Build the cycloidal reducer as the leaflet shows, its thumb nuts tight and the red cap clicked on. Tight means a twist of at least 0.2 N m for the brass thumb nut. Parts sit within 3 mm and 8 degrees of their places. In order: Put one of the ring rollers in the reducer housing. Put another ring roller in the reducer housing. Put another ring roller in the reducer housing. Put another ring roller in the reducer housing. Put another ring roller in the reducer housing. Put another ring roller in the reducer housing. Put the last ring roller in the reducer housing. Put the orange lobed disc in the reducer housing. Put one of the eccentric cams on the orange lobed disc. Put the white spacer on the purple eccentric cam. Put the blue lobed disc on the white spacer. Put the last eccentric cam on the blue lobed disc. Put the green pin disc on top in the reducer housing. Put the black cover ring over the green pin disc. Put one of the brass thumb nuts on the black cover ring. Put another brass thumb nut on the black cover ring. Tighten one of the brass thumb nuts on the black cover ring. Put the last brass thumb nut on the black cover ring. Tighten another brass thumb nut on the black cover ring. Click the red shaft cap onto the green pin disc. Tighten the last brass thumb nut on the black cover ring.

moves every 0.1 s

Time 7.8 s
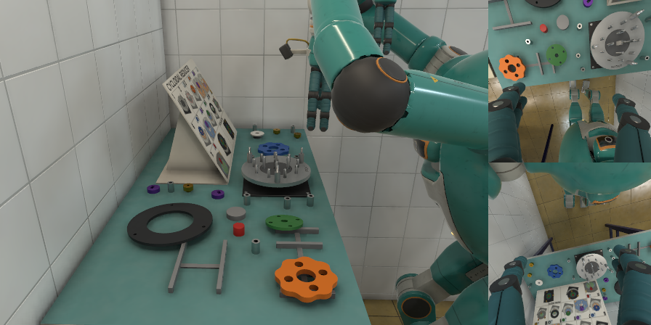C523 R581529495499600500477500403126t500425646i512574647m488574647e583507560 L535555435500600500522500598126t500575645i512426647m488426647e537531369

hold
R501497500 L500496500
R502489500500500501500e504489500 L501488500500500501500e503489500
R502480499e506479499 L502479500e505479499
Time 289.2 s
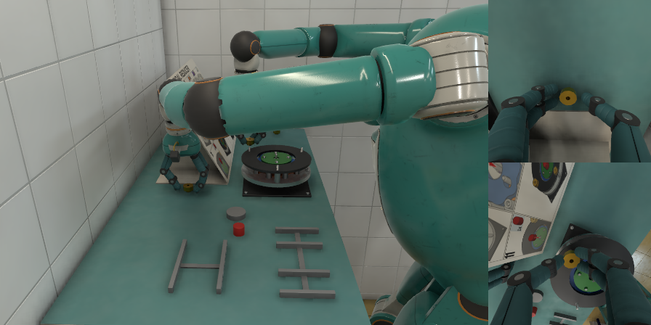C523 R501588490504600502591496541015t500484644i512515646m488517646e556531536 L462610467505600508401504511035t500527645i512475647m488474646e486541393

R499502501499500499500 Lt500498500i500502500m500501500
R499503501 Lt500491497i500507498m500507498
R500503500 Lt500495500i500505500m500505500
R501503500 Lt500496500m500504500
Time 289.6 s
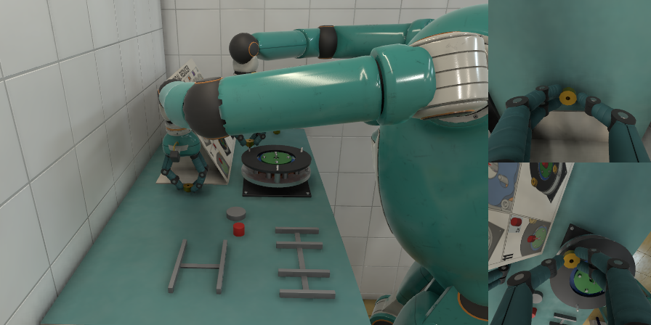C523 R500589490505600501591495541015t500484644i512515646m488517646e556532536 L462611467505600508401504511020t500519644i512482646m488481646e486541393

R501503500 Lm500503501
R500504501 Lt500499500i500502500m500501500
R500504501i500487496m500482493 Lt500490496i500507497m500507497
R500504500 Lt500483492i500513494m500513495
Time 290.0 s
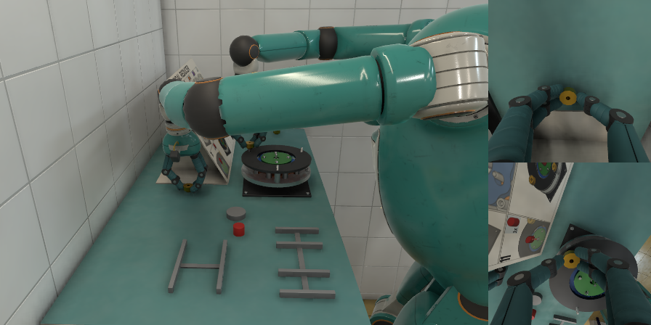C523 R501591490505600501591495541015t500484644i512515646m488517646e556533536 L462610467505600508401504511017t500518645i512483646m488482646e486541393

R500503500500504500500 Lt500480491i500515493m500515494
R500502501500524500500 Lm500515495
R500501502500546500500e502500503 Li500514495
R501501502500556500500t500517492i500488495m500483493
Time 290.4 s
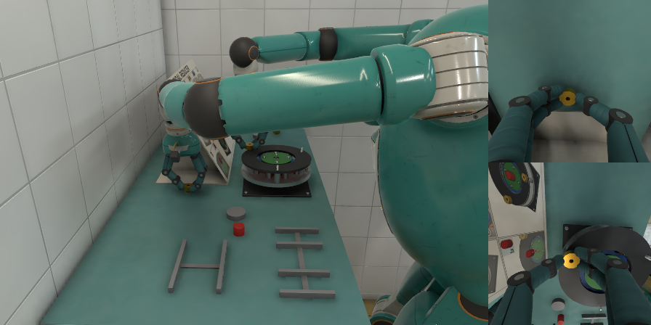C523 R501592490505600498600495496015t500484644i512515646m488517646e557534536 L462611467505600508401504511015t500516644i512484646m488483646e486541393

R501501502500557500500
R501501502500558500500
R502501502500558500500
R502501501500557500500e505501505
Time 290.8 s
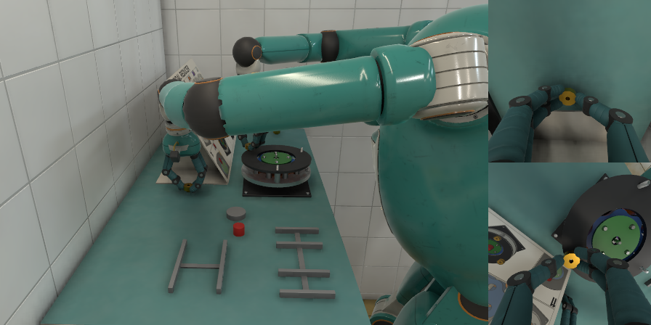C523 R501592490502600495561495421015t500484644i512515646m488517646e559536539 L462611467505600508401504511015t500516644i512484646m488483646e486541393

R502501501500557500500
R502501501500558500500
R502501501500558499500
R502501500500558499500
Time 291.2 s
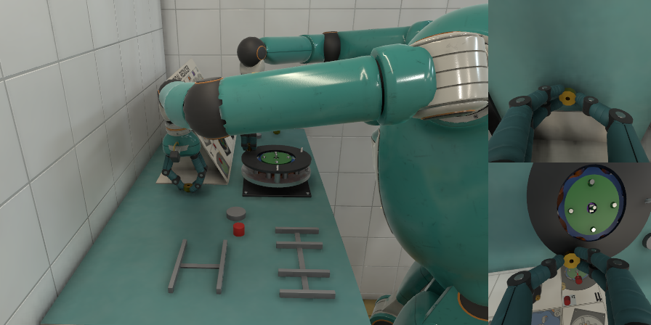C523 R502592490498600495478495403015t500484644i512515646m488517646e560537540 L462611467505600508401504511015t500516644i512484646m488483646e486541393

R501501499500557500500e501501501
R501501499500557500500
R501501499500558500500
R501501499500558500500
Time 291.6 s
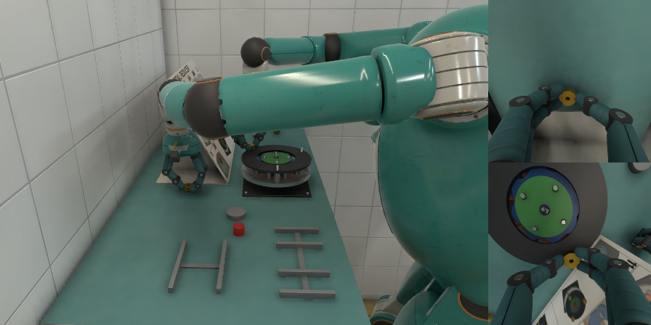C523 R502592490495600499411495454015t500484644i512515646m488517646e561538540 L462611467505600508401504511015t500516644i512484646m488483646e486541393

R500501499500558500500
R500501499500557499500e496502495
R499501499500557499500
R499501499500558500500
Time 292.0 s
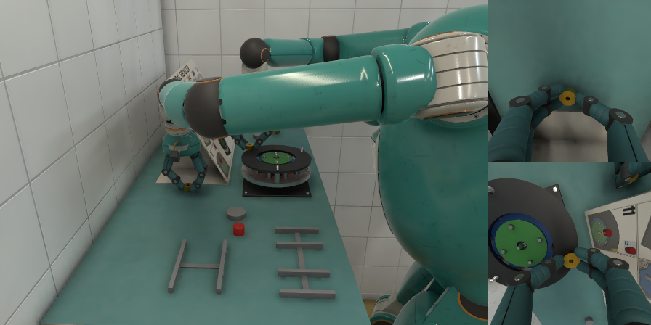C523 R502592489496600503408495538015t500484644i512515646m488517646e559539538 L462610467505600508401504511015t500516644i512484646m488483646e486541393

R498500499500558500500
R498500500500558500500t500518492m500483493e495504494
R498500500500558500500
R498500500500557500500
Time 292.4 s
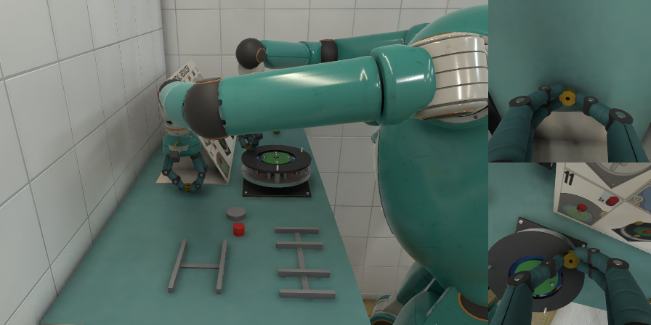C523 R501592489500600505470496595015t500484644i512515646m488517646e557542536 L462611467505600508401504511015t500516644i512484646m488483646e486542393

R498500501500557500500 Lm500516494
R498501501500558500500e498505495
R498501501501554500500
R499501501501533500500
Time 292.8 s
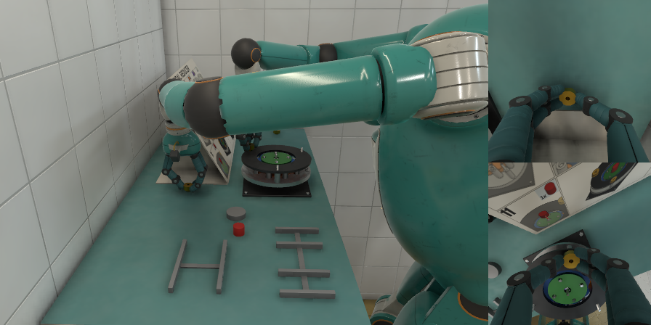C523 R501592489504600504548495588015t500484644i512515646m488517646e556544533 L462610467505600508401504511015t500516644i512484646m488483646e486541393

R499501501500512500500
hold
hold
R499501501500499501500t500514494i500491497m500487495
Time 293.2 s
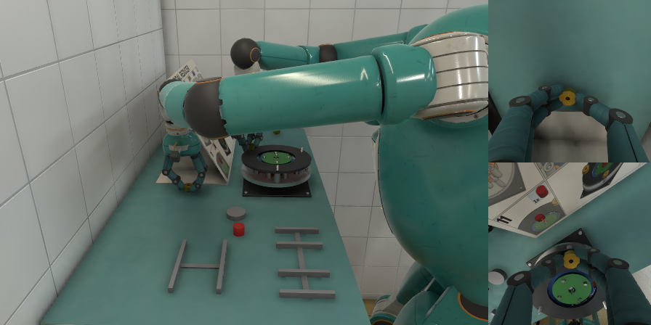C523 R501592489504600503552495585015t500484644i512515646m488517646e556545533 L462611467505600508401504511015t500516644i512484646m488483646e486541393

R500501501500494501500t500505498i500497499m500495498
R500501500500474500500t500499500i500501500m500501500
R501501500500453500500t500498500i500502500m500502500
R501501499500443501500t500497500i500503500m500503500
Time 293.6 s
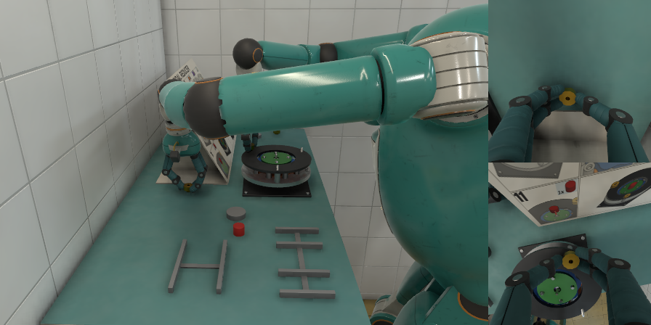C523 R501592489501600504507495600020t500481645i512517646m488519646e557544534 L462611467505600508401504511015t500516644i512484646m488483646e486541393

R502500499500441501500e503491507
R502500500500441500500
R502500500500441500500i500503500
R502500500500441501500t500499500
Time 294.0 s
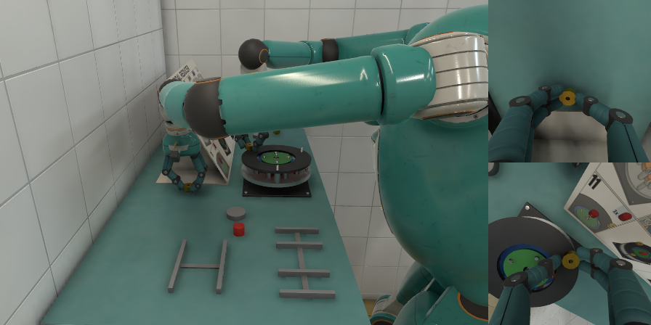C523 R501592489497600504427495568023t500480645i512519646m488520646e558541537 L462611467505600508401504511015t500516644i512484646m488483646e486541393

R502499500500441501500
R502500501501441501500t500498501m500501501e505492507
R501500501501441501500
R500499502501442501500
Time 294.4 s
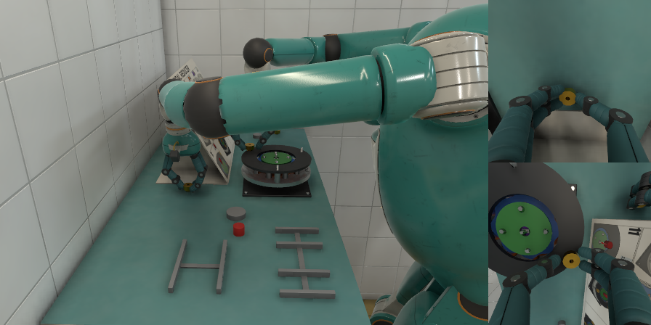C523 R502592489493600500401493486026t500478645i512521646m488521647e561538540 L462610467505600508401504511015t500516644i512484646m488483646e486541393

R500500502501442500500i500501500
R500500502501441500500
R499500501501441501500
R499500501501442501500
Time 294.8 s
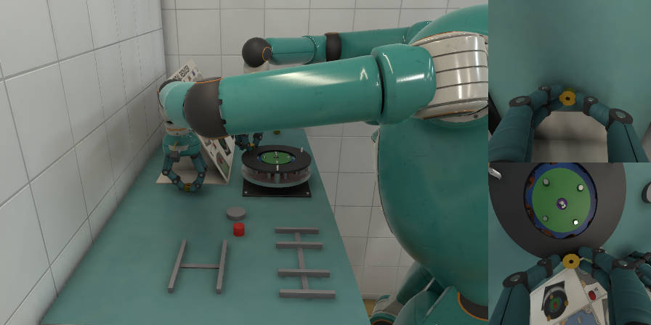C523 R502592490494600496449493414027t500477646i512522646m488521647e562537541 L462611467505600508401504511015t500516644i512484646m488483646e486541393

R499500501501441501500e499494500
R499500501502441501500
R499499501502441501500
R499500500502441501500
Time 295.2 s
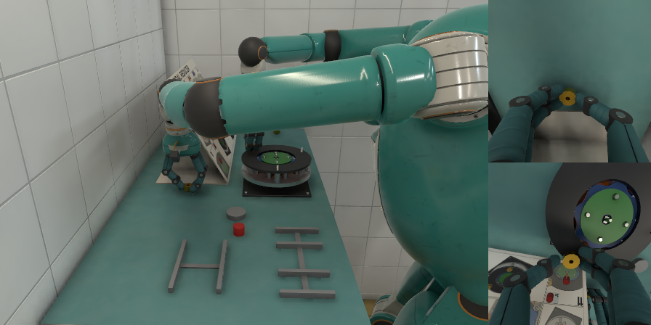C523 R502592490498600494535495406027t500477646i512522646m488521647e561535541 L462611467505600508401504511015t500516644i512484646m488483646e486541393

R498500500502442501500
R498500500502442501500
R499500499502441501500e496494497
R499500499502441501500
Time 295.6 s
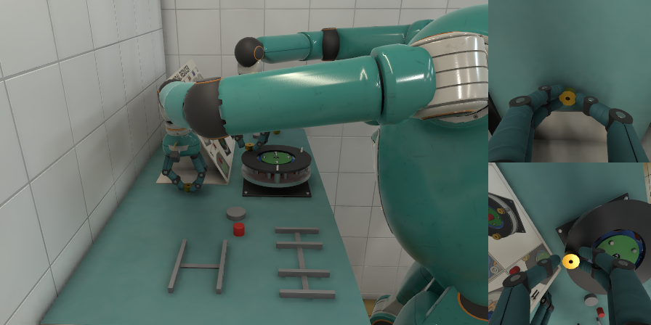C523 R501592490500600496595498468027t500477646i512522646m488521647e559534539 L462611467505600508401504511015t500516644i512484646m488483646e486541393

R499500499502441501500
R500499498502441502500
R500500498502446502500
R500500499501466501500
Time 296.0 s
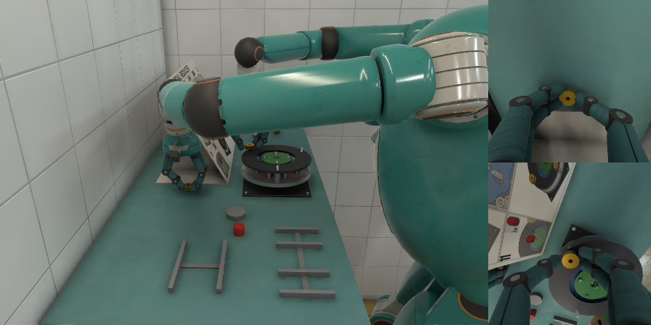C523 R501592490500600500588500547027t500477646i512522646m488521647e558533538 L462610467505600508401504511015t500516644i512484646m488483646e486541393

hold
R500500500500498500500
hold
hold
R500500500500501500500t500504500i500496500m500495500
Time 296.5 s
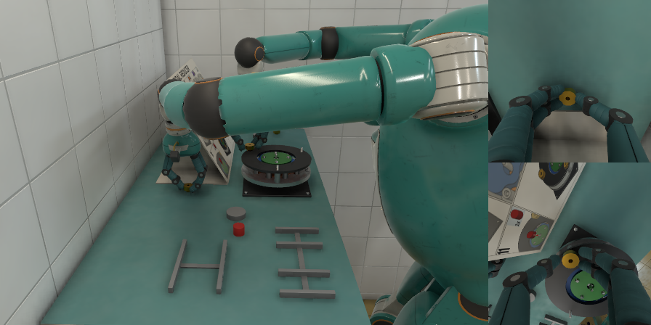C523 R501592490500600500586500551027t500477646i512522646m488521647e558533538 L462611467505600508401504511015t500516644i512484646m488483646e486541393

R500500500500505500500t500505500 Lt500483493m500516493
R500500500500525500500t500505500i500496500m500495500e500498500
R500501501500546500500t500502499i500499500m500498499
R500500501500556500500t500507497i500496498m500494497
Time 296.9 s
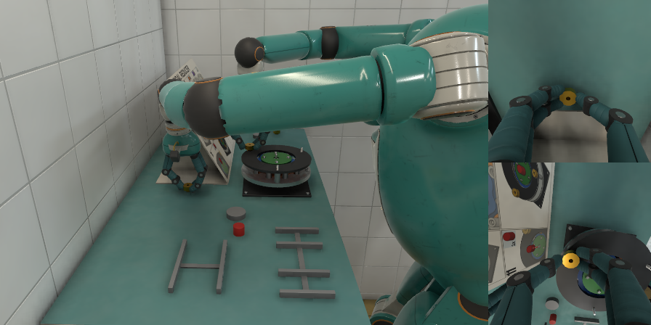C523 R501592490500600500600500506020t500481646i512518646m488518647e558533538 L462610467505600508401504511015t500517644i512485646m488484645e486541393

R500501501500559500500t500512495i500492497m500490496
R500500501500559500500t500513495i500491497e500500500
R501499501500559500500t500514495i500490497m500490497
R501499501500559500500t500514494
